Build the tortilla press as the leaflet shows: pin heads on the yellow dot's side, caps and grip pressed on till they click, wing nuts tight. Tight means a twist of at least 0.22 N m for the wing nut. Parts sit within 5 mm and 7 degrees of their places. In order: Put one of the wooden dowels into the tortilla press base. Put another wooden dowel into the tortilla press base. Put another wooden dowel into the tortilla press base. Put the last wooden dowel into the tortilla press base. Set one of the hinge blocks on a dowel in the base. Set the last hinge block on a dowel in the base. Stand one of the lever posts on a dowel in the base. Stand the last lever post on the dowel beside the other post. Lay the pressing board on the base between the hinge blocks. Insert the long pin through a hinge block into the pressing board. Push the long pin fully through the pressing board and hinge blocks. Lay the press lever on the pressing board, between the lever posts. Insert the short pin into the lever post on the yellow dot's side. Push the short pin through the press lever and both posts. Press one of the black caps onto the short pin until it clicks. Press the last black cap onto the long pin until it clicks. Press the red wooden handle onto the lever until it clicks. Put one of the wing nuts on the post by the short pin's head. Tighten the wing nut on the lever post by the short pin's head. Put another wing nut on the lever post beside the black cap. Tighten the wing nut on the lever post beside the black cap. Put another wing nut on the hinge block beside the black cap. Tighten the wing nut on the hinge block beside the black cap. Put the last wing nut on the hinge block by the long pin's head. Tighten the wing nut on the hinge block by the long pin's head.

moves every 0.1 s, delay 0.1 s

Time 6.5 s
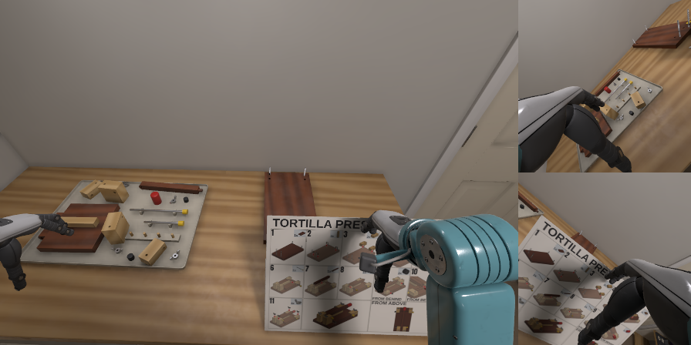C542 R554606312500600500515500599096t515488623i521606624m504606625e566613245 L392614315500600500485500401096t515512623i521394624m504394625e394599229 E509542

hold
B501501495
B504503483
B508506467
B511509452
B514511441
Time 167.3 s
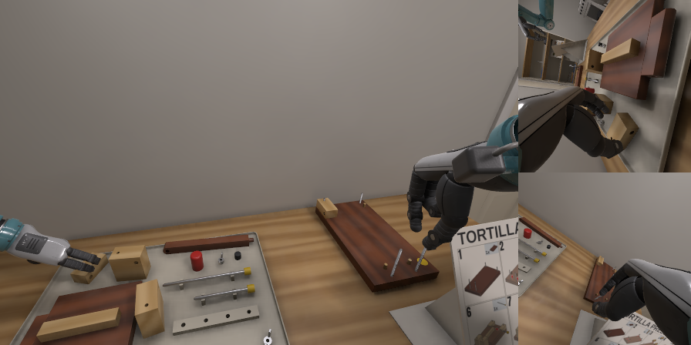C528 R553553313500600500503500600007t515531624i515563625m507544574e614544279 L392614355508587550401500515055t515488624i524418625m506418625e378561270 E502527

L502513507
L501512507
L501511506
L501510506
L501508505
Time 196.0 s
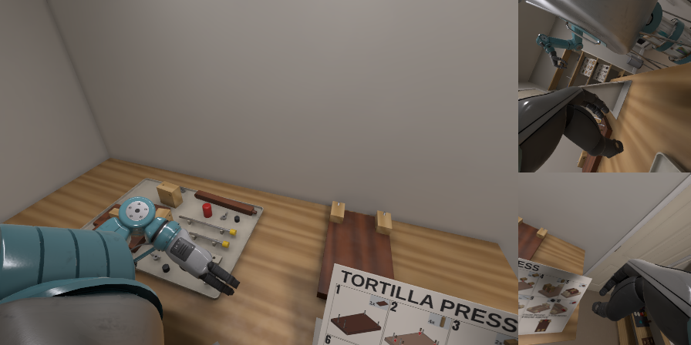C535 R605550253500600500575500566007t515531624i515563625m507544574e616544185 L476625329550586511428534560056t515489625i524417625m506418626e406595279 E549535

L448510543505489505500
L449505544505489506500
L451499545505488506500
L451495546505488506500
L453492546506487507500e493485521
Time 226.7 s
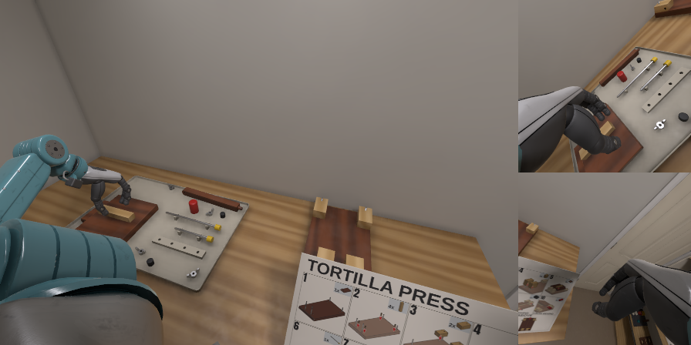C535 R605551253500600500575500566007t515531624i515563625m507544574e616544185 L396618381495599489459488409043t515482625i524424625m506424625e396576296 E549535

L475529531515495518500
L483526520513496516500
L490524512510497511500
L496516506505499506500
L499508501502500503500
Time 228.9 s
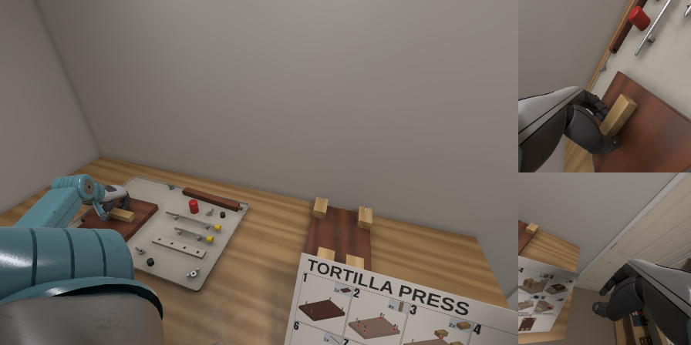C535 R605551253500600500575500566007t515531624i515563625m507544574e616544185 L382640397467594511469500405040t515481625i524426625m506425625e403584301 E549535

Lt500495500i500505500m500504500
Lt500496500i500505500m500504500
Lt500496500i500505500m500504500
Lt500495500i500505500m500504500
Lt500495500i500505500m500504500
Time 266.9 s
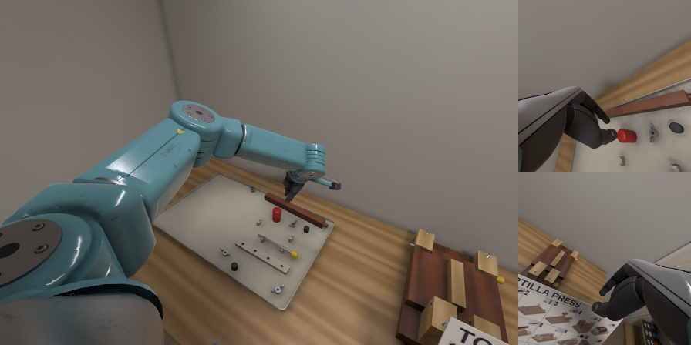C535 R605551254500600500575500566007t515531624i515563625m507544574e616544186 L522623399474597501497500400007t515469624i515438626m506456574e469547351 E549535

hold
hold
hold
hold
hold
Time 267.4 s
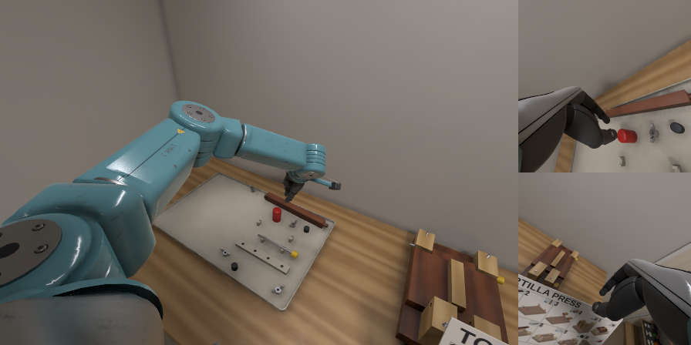C535 R605551254500600500575500566007t515531624i515563625m507544574e616544186 L522623399474597501498500400007t515469624i515438626m506456574e470547350 E549535

E488500
E463500
E436501
E421501
E430501
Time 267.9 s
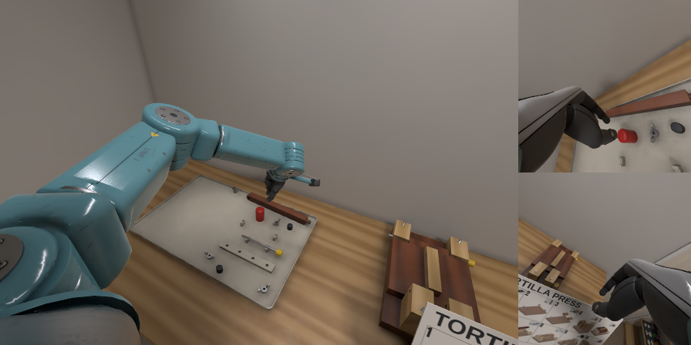C535 R601551266500600500566500575007t515531624i515563625m507544574e621544200 L501623400474597497510500401007t515469624i515438626m506456574e455547345 E542535

E455500
hold
hold
hold
hold
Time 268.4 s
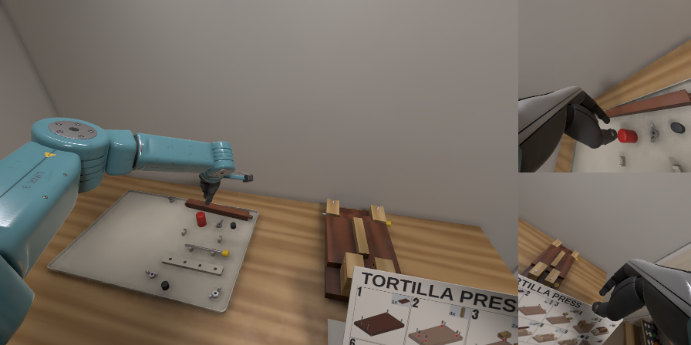C535 R589551290500600500546500589007t515531624i515563625m507544574e624544230 L459623395476597491534500406007t515469624i515438626m506456574e428547331 E528535

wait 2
Li500499500
Lt499507502i500491502m500501506
Lt500517503i500482503m499492528
Lt500531501i505467501m499466546
Lt501533497i506471498m499442540
Li506480496m501449520
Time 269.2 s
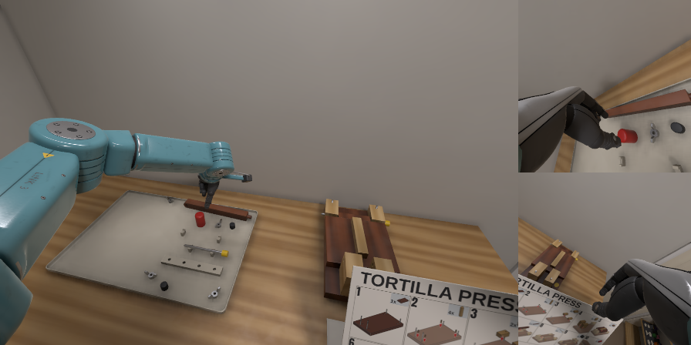C535 R589551290500600500546500589007t515531624i515563625m507544574e624544231 L458623395476597491534500406039t515486627i516417629m505447605e428547331 E528535

Lt500514497i504490498m501471504
Li503492498m501489500
hold
Lt500501500
L500500504500502499500t500493501i500504501m500504500
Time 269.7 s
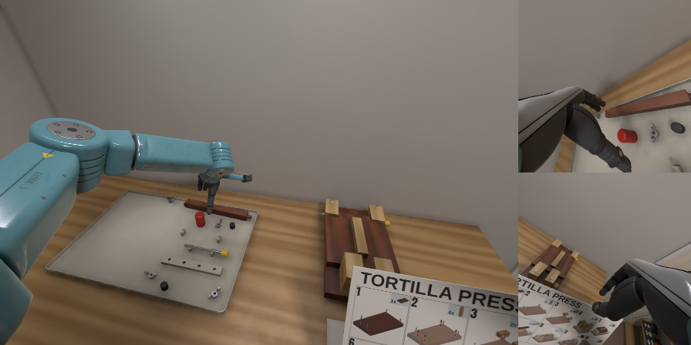C535 R589551290500600500546500589007t515531624i515563625m507544574e624544231 L458623395476597491534500406096t515511623i524395625m506395626e428547331 E528535

L501502514501509496500t500489502i500509501m500510500
L503504527502517493500t500487501i500510500m500511500
L505508541501525490500t500490501m500511500
L505511542501530488500t500494500i500502498m500511500
L504518521501531487500i500506499m500512500
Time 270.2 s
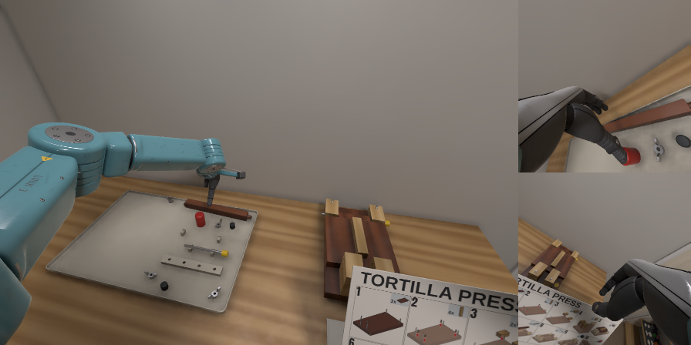C535 R589551290500600500546500589007t515531624i515563625m507544574e624544231 L460625405483598496513498401076t515499626i523409627m506407626e428550330 E528535

L502523499501528488500t500499498i500510500m500512500
L499524490500519491500t500493499i500511500m500512500
L499520492500511495500t500490500i500511500m500511500
L500512496t500489500i500511500m500506500
L500504499500501499500t500489500i500505500m500504500
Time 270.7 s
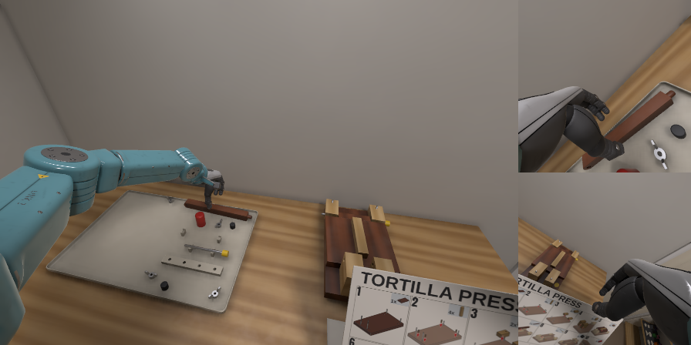C535 R589551290500600500546500589007t515531624i515563625m507544574e624544231 L462636408499600500472500404052t515490625i523421626m506426626e423557328 E528535

Lt500495500m500501500
Lt500498499i500504499m500503499
Lt500498500i500503500m501500500
Li500501500m500501500
Lt500494499i500502499m500502499
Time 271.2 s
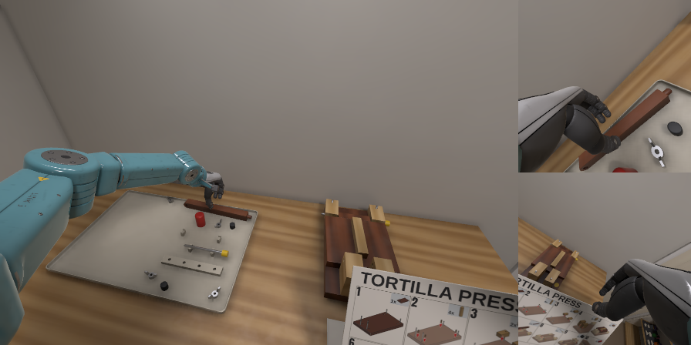C535 R589551290500600500546500589007t515531624i515563625m507544574e624544231 L462637408500600500471500404036t515481624i523429625m506430625e422558328 E528535

L501501500t500497500i501500500m500499500
Lm500499500
hold
hold
L500508500i499500500
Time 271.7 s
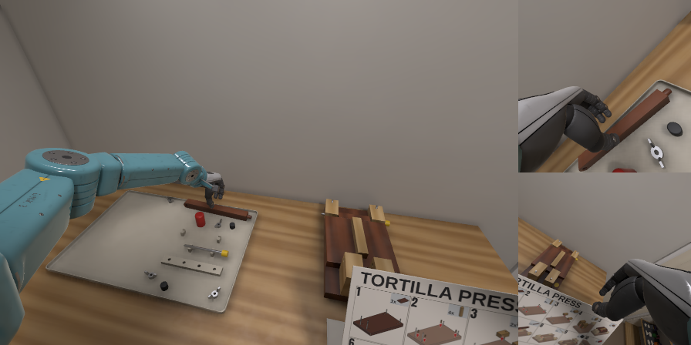C535 R589551290500600500546500589007t515531624i515563625m507544574e624544231 L462637408500600500471500404033t515477624i524429625m506430625e423558328 E528535

L500516500e508506501
L500518500500501500500
L500512500
L500508500
L501505500t500497500i500503500m500502500
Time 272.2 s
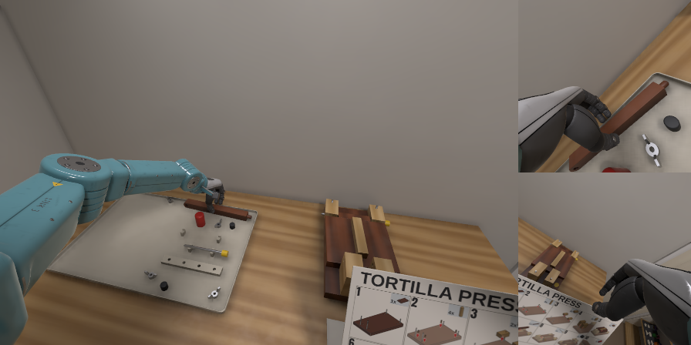C535 R589551290500600500546500589007t515531624i515563625m507544574e624544231 L462643408500600500471500404033t515477624i523429625m506429625e425561328 E528535

Lt500495500i500505500m500505500
Li500505500
Lt500495500i500505500m500505500
Lt500496500i500505500m500505500
Lt499500500i500506500m500505500
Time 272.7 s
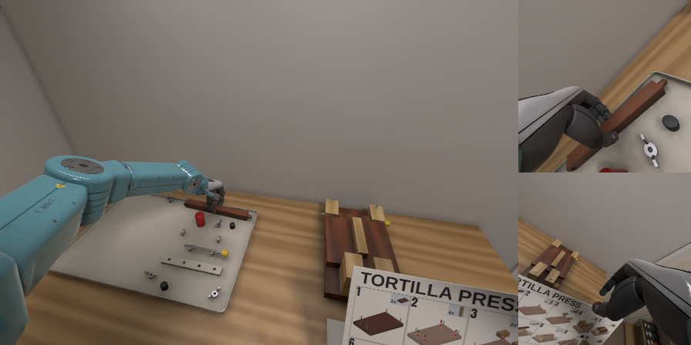C535 R589551290500600500546500589007t515531624i515563625m507544574e624544231 L462644408500600500471500404022t516472625i523435626m506435625e426562328 E528535

Lt500494498i500503499m500502499
Lt501485496i499505498m500504498
Lt502478493i499507497m500506496
Lt502480494i499508497m500508497
Li499510497m499510496
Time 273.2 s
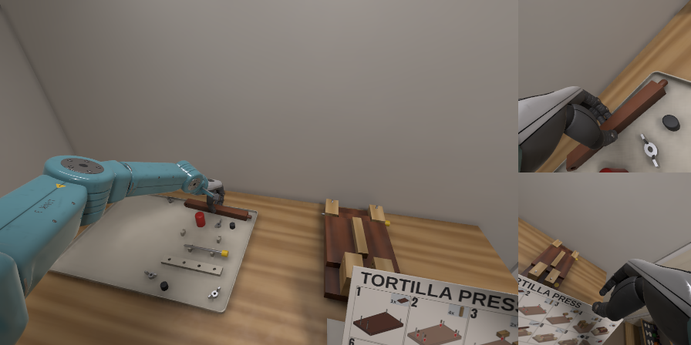C535 R589551290500600500546500589007t515531624i515563625m507544574e624544231 L462644408500600500471500404019t516470624i524436625m507436625e426562328 E528535

L500496500
L500490500
L500482500
L500477500
L500474500
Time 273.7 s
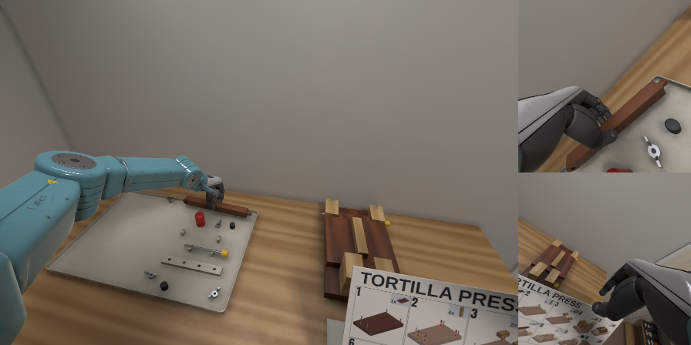C535 R589551290500600500546500589007t515531624i515563625m507544574e624544231 L462639408500600500471500404019t516470624i524436625m506436625e424560328 E528535

L500473500
L500466500
L500459500e488478498
L500458500
L500464499
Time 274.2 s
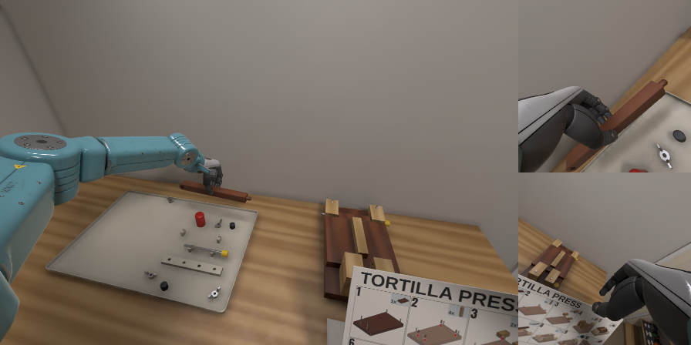C535 R589551290500600500546500589007t515531624i515563625m507544574e624544231 L462622408500600500471500404019t516470624i524437625m506436625e418551327 E528535

L501478499
L500492500
hold
hold
hold
B501496498
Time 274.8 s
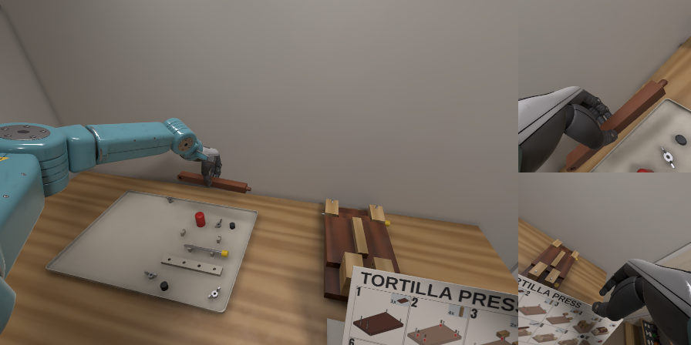C535 R589551290500600500546500589007t515531624i515563625m507544574e624544231 L462614408500600500471500404019t516470624i524437625m506436625e416547326 E528535

B503485492
B506470485
B509456479
B511448475
B511446473
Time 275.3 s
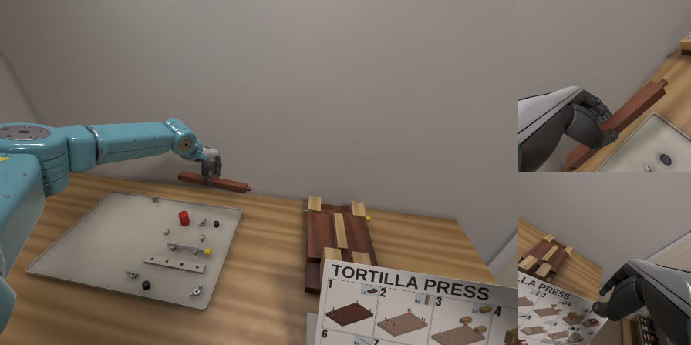C535 R589550290500600500546500589007t515531624i515563625m507544574e625544230 L462615408500600500471500404019t516470624i524437625m506436625e417547326 E528535

B510450475
B509459479
B506473486
B503488493
B504493495
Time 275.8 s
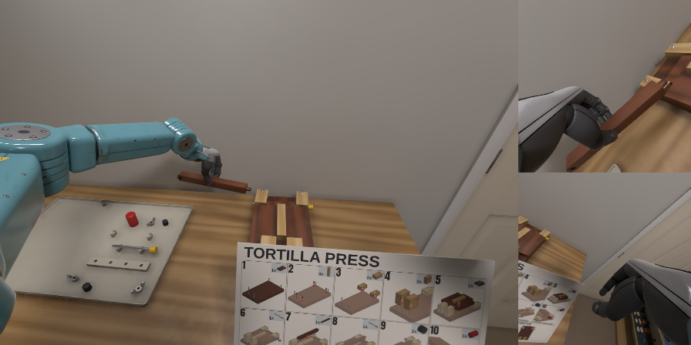C535 R588551290499600500546500589007t515531624i515563625m507544574e623544231 L462614408500600500471500404019t516470624i524437625m506436625e415547327 E528535

B511484490
B519470483
B525458476
B528452473
B528452473
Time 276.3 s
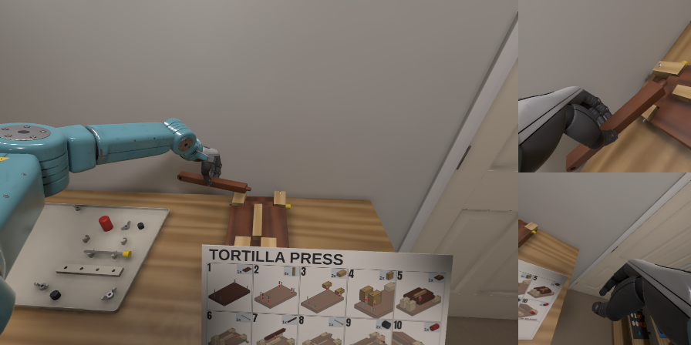C535 R589551290500600500546500589007t515531624i515563625m507544574e624544230 L462614408500600500471500404019t516470624i524437625m506436625e416547326 E528535

B525458477
B519468482
B511481489
hold
hold
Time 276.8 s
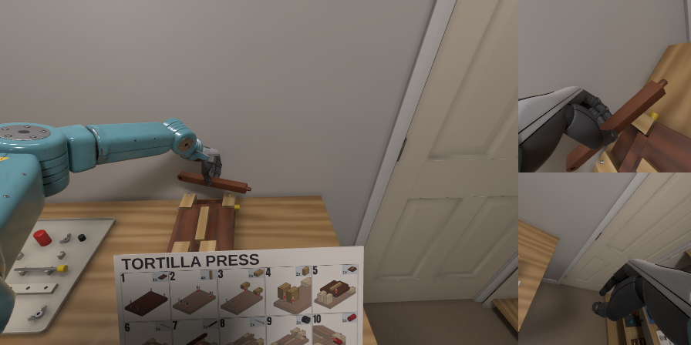C535 R588551290499600500546500589007t515531624i515563625m507544574e623544230 L461614408499600500471500404019t516470624i524437625m506436625e415547326 E528535

hold
hold
hold
hold
Li498511497
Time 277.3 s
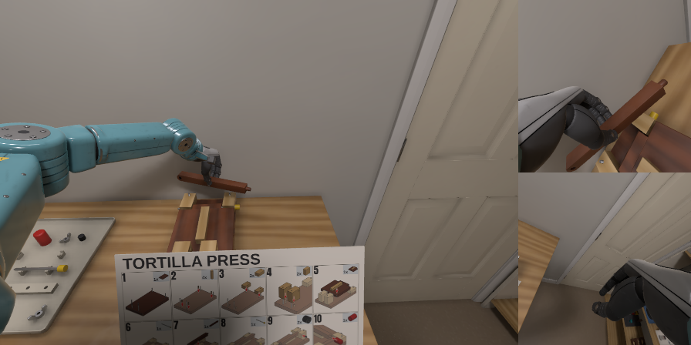C535 R589551290500600500546500589007t515531624i515563625m507544574e624544231 L462614408500600500471500404019t516470624i524437625m506436625e416547326 E528535

hold
hold
E501500
E514499
E542496
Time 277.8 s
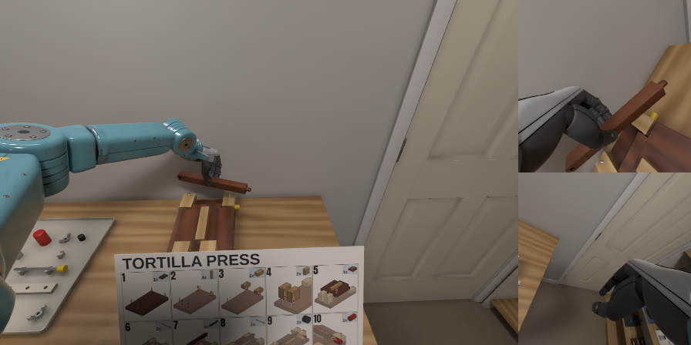C535 R589551290500600500546500589007t515531624i515563625m507544574e624544231 L462614408500600500471500404019t516470624i524437626m506437625e416547326 E528535

E575492
E598489
E603488
E586490
E554494
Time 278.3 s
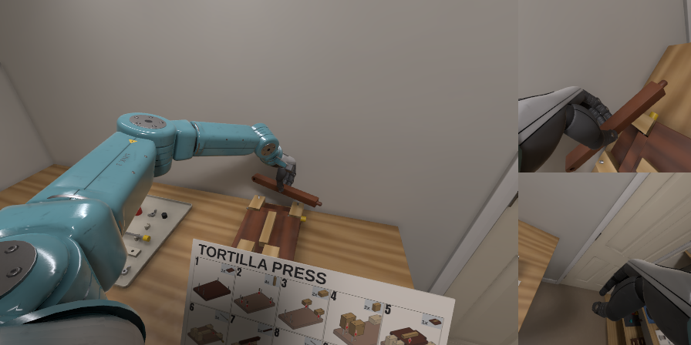C533 R605551253500600500575500566007t515531624i515563625m507544574e616545185 L530615409500600500438500422019t516470624i524437626m506437625e457548350 E549532

hold
hold
hold
hold
hold
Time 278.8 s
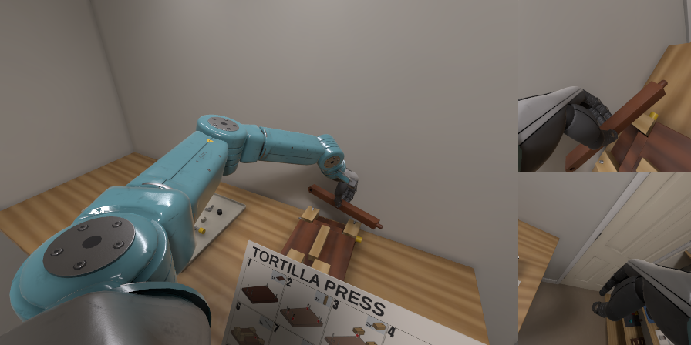C532 R607552233500600500586500551007t515531624i515563625m507544574e606545164 L563616400500600500424500435019t516470624i524437626m506437625e481548356 E560531

hold
L499495498500491500500
L497490496500481500500
L493488491500472500500
L489489487500466500500
L486491484500461500500
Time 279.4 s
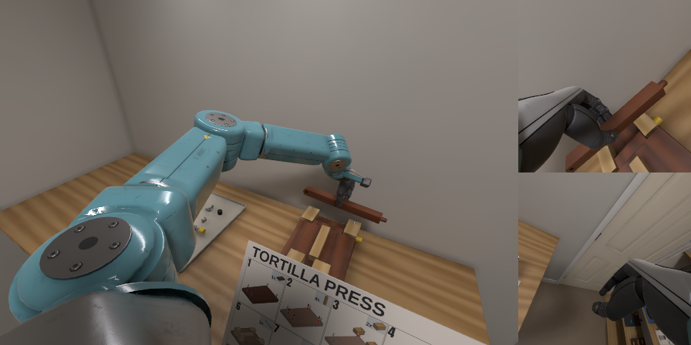C532 R607552233500600500586500551007t515531624i515563625m507544574e606545164 L561612398500600500447500415019t516470624i524437626m506437625e480546356 E560531

L484493481500459500500e511495499
L483496479500458501500e515494497
L483498479499458501500e519498497
L483500479499457500500e520500496
L482503480499457501500e521502495
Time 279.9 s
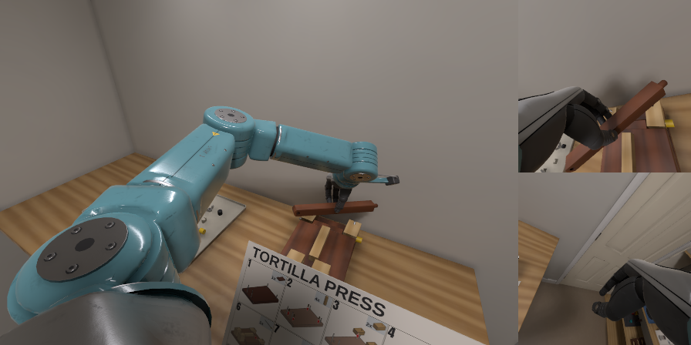C532 R607552233500600500586500551007t515531624i515563625m507544574e606545164 L553609388501600500518500402019t516470624i524437626m506437625e485543356 E560531

L484504480499458501500
L484509481499459501500
L488513485500464501500
L493515491499470501500
L497516495499479500500
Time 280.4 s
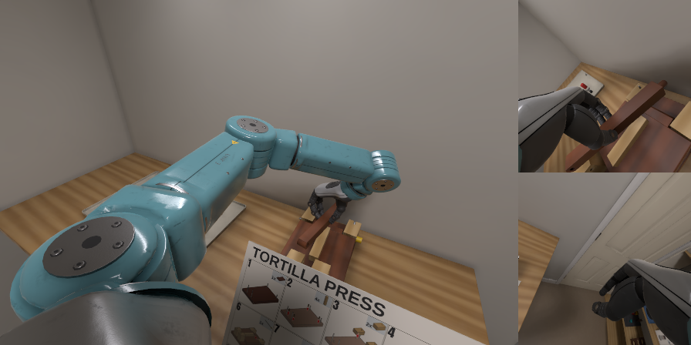C532 R607552233500600500586500551007t515531624i515563625m507544574e606545164 L545614380501600501577500436019t516470624i524437626m506437625e494548353 E560531

L499515498500487500500
L499510499
hold
L500500500500500500500
hold
hold
